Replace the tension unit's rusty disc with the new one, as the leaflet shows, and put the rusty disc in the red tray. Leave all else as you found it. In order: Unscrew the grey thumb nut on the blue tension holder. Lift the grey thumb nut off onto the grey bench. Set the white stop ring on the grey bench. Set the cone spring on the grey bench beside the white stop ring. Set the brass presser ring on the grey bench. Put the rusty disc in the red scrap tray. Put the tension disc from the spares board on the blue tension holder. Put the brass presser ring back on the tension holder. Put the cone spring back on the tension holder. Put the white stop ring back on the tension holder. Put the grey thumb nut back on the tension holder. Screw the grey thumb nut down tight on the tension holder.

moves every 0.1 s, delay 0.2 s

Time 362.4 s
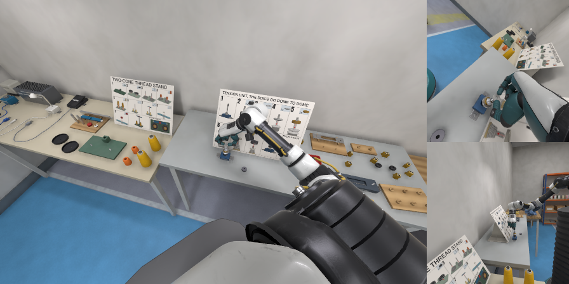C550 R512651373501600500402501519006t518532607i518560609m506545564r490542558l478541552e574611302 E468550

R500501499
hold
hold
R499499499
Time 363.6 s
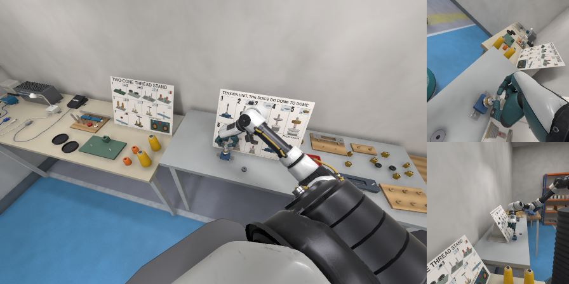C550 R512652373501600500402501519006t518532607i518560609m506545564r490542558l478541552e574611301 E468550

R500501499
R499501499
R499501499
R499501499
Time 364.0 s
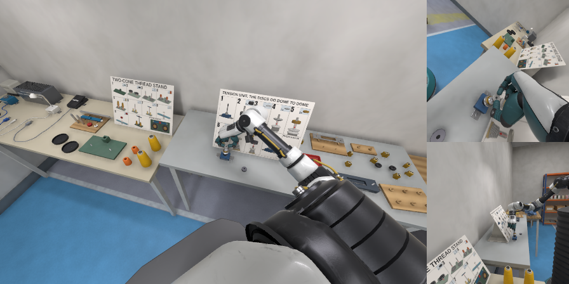C550 R513653373501600500402501519006t518532607i518560609m506545564r490542558l478541552e574612301 E468550

R499501499
R499502499
hold
R499501499
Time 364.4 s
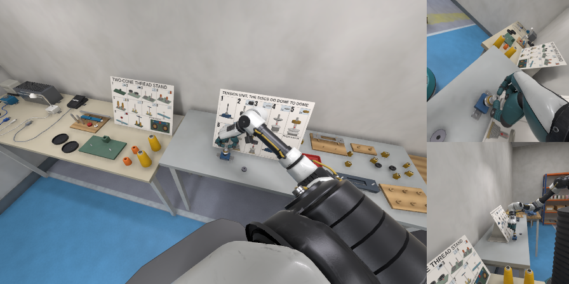C550 R512654373501600500402501519006t518532607i518560609m506545564r490542558l478541552e573612301 E468550

R499501499
R499501499
R499500499
R499500500
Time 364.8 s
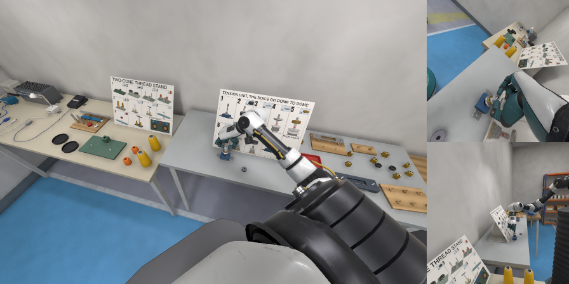C550 R512655373501600500402501519006t518532607i518560609m506545564r490542558l478541552e573613300 E468550

Rt501502499i501494497r499501499
hold
R500499499
hold
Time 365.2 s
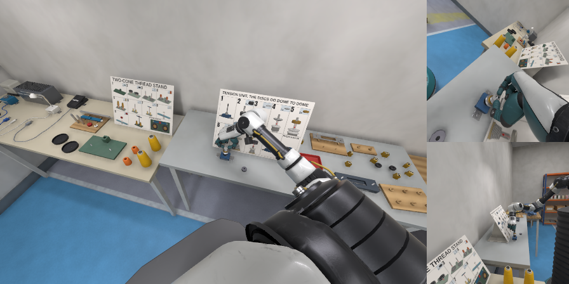C550 R512656373501600500402501519006t518532607i518560608m506545564r490542558l478541552e572613300 E468550

hold
Ri501496498
Rt500501499i500499499
Rt500499500i500501500
Rt500496500i499503500
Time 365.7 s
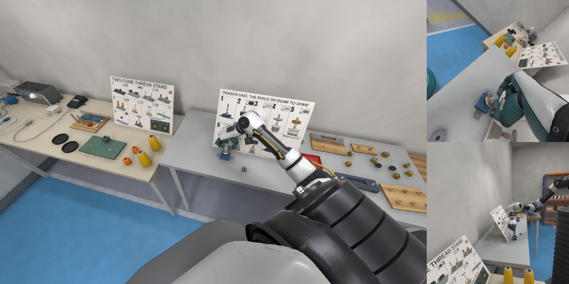C550 R513656373501600500402501519006t519531607i518559608m506545564r490542557l478541552e573613300 E468550

Rt500494502i500505500
Rt499492500i499510500m500499504r500498503l500498502
Rt499495499m500500506r501498504l501498503
Rt499498498i499505499m500500506r501497504l501499505
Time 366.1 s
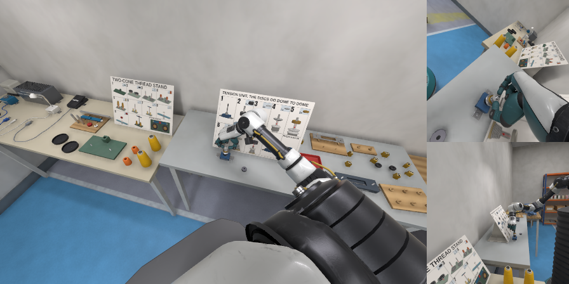C550 R513656373501600500402501519011t519528608i518562608m506545564r490542557l478541552e573613300 E468550

Rt499500499m500500505r500500505
Rm500499504l500500503
Rr500501503
Rr500500502l500500502
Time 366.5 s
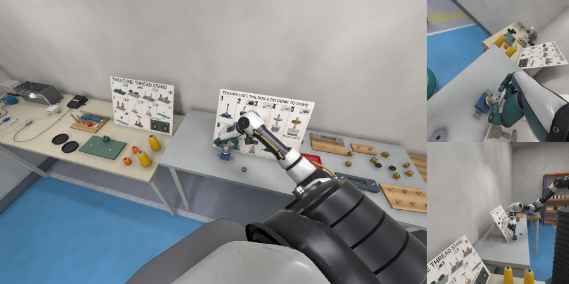C550 R513656373501600500402501519019t517523606i517570608m506544571r490539562l479539557e573613300 E468550

Rm500500501
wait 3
R499498499
R499496499
R499494499t500499500i500501500
R499492499
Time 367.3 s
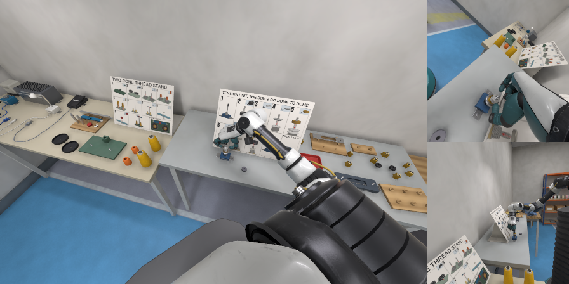C550 R513656373501600500402501519018t517523606i517570607m506543574r490540566l479539560e573613300 E468550

R499491499t500499500i500502500
R499488500t500499500
R500486499t500498500i500502500
R501485498
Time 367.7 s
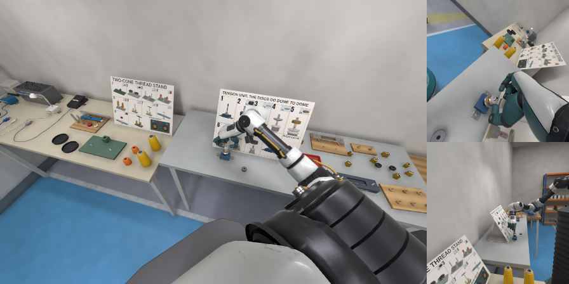C550 R512653373501600500402501519020t517522606i517572607m506543574r490540566l479539560e574612301 E468550

R503487495t499496500i499503500
R508487491t499497500
R513488486500499500500t499496500i499504500
R516490484
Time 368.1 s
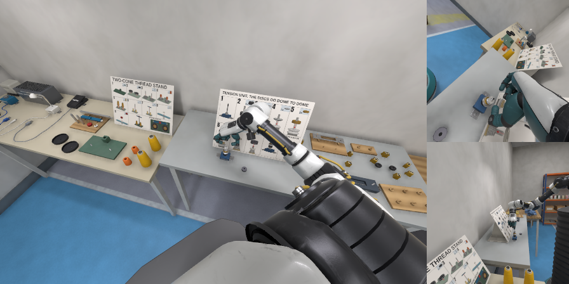C550 R514648372501600500402501519025t516519606i516574607m506543574r490540566l479539560e577608302 E468550

R514492484500499500500
R508495489500499500500
hold
hold
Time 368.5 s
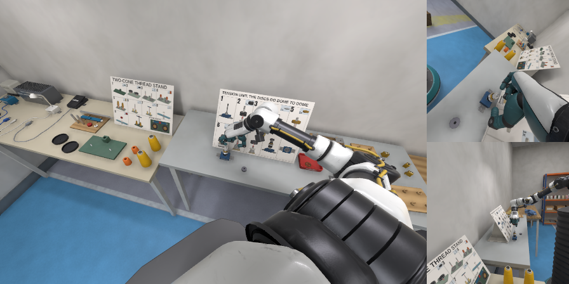C550 R519645366501600500402501518029t516517607i516578607m506543574r490540566l479539560e590594301 E468550

hold
R499499500
hold
Rt501498504i500503506m500500504
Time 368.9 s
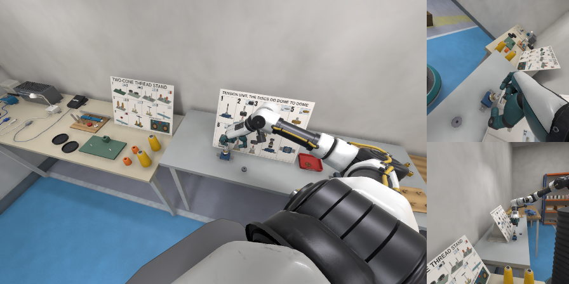C550 R519645365501600500402501518029t516517607i516578607m506543574r490540566l479539560e593590301 E468550

Rt503491512i501512514m499504522
Rt500482516i504521516m498527543
Rt498476512i505522510m499552544
Rt499482505i505511504m500556527
Rt499490500i505505500m502535507
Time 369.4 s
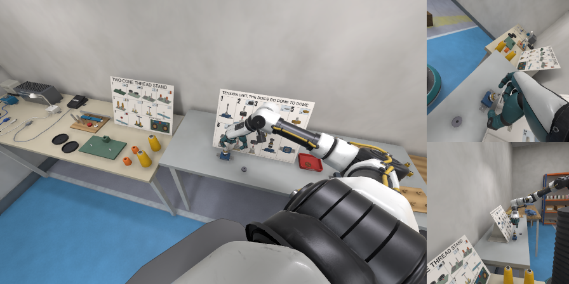C550 R520645365501600500402501518047t518507619i517591622m505548599r490540566l479539560e593590301 E468550

Rt499496499i503502500m502517500
hold
R499499499500499500500t499500500i500499500m501500500
R499499497500496500500t500505502i500498501m500495500r500500499l500500499
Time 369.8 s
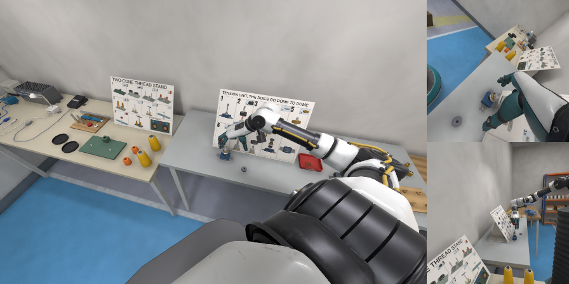C550 R520645365501600500402501518096t516489623i523604625m506603625r490540566l479539560e593590301 E468550

R500499495500493500500t500504501i500497500m500496500r500500501l500499500
R501500493500490500500t500505501i501498500m500495500r500500501
R503502492500488500500t500506500i501493499m500490499r500500501
R504504491500487500500i500496500m500496500
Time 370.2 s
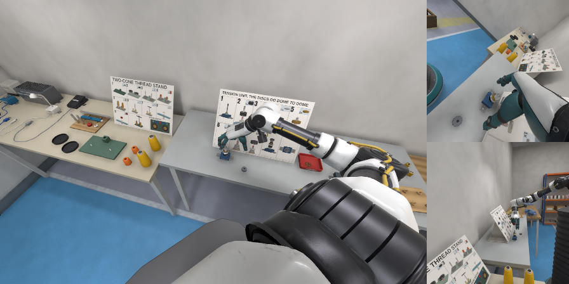C550 R520645364501600500401501513094t515492624i523601626m507602626r490540566l479539559e593590302 E468550

R506505490500487500500t500510500i500492500m500492500l500501500
R508507488500488500500t500510500i500495500
R511510487500489500500t500510500i500491500m500490500
R515514487500490500500t500510500i500490500m500489500
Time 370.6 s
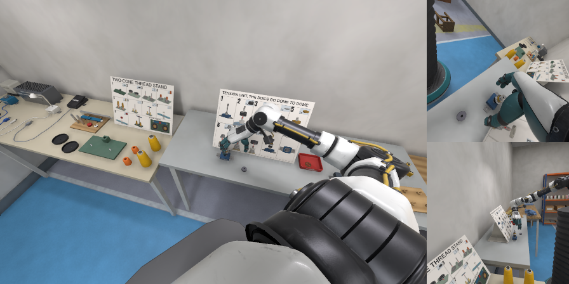C550 R521646361500600501400500496080t515499624i524594626m507595625r490540567l478539560e593589302 E468550

R519518487500492500500t500504500i500499500m500498500r500500499l501500499
R523522487500494499500t500503500i500497500m500496500l501500500
R523524487500496499500t500503500i500496500m500495500
R516520490499497500500i500490500m500495500
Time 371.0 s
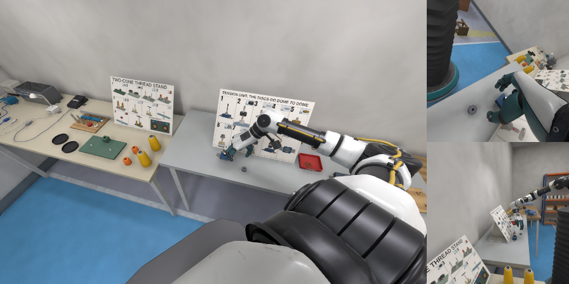C550 R527652356500600501402500482057t515511624i524584626m507583625r490540566l479539559e596584301 E468550

R508515493t500504500i500495500m500495500
R502511496t500504500i500496500m500496500
R500508498t500504500
R499504499t500502500i500497500
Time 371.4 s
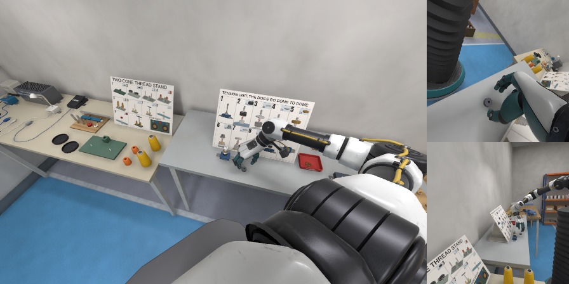C550 R534661352500600500403500478049t515514624i524577626m507579625r490540566l479539559e597583299 E468550

R499502500t500506499i500496499m500496499r500501498l500500498
Rt500501500i500500499m499500500r500500501l500499500
Ri500501500m500501500r500500501l500500501
Rl500500501
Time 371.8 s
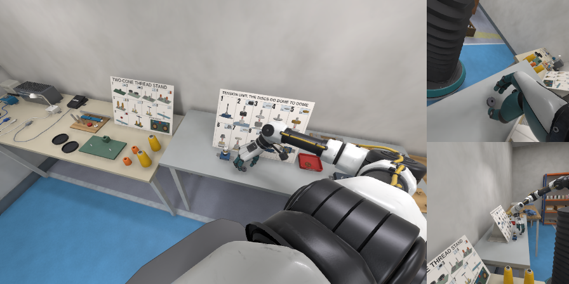C550 R534664352500600500403500478041t515518624i524574626m507575625r490540565l479539559e597586298 E468550

hold
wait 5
R499500500
R498502500
R498504500
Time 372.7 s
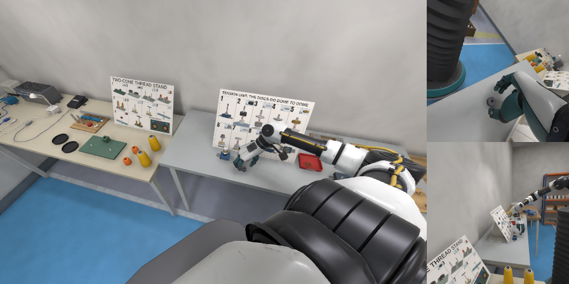C550 R534664352500600500403500478042t515518624i524575625m506576625r490540566l479539560e597587297 E468550

R499505500
R500506500
R500506500
R499505500
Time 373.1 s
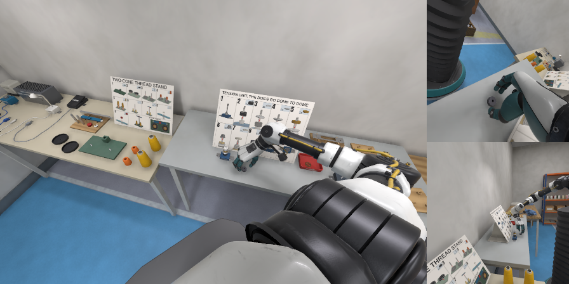C550 R534665352500600500403500478042t515518624i524575625m506576625r490540566l479539560e595590296 E468550

R499505500
R499504500
R499504500
hold
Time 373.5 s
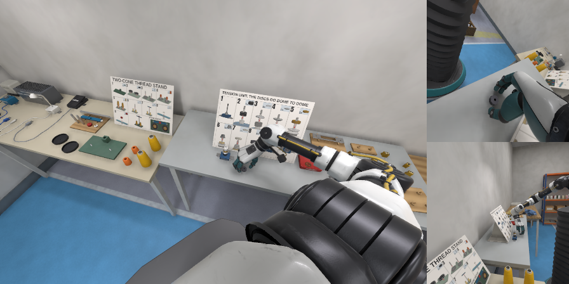C550 R534668352500600500403500478042t515518624i524575625m506576625r490540566l479539560e594594295 E468550

hold
hold
Rt500506500i500495500m500495500
hold
Ri500494500m500495500
